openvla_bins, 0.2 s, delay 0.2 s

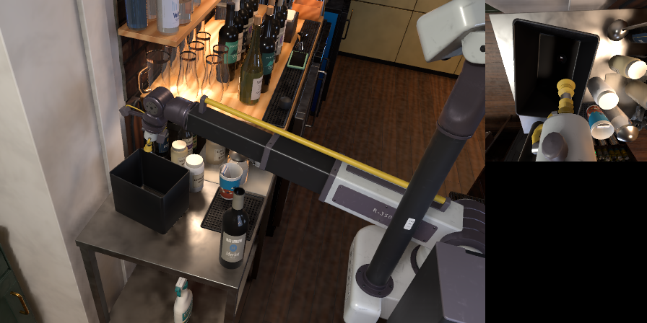R -288 -37 1255, -32 64 70, 9 -71 70, 40. Camera 1046, 9 -75 -65

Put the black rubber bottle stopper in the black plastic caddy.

156 109 134 149 108 164 255
